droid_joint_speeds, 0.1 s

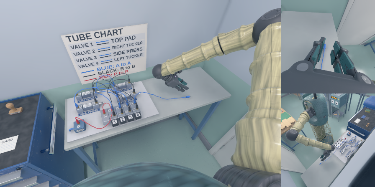R joints 114 46 34 107 -106 -96 -14, 656 -500 132, -14 -76 -63, -96 27 -11, 28. Torso joints 766. Base. Head -18 47. Camera 127 -26 764, 65 -21 -73, -31 -95 0

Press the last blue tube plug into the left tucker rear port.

[-0.23, -0.23, -0.22, -0.22, -0.14, -0.05, -0.17, 0.75, 0.003, 0.000, 0.000, 0.00, 0.00, 0.00]
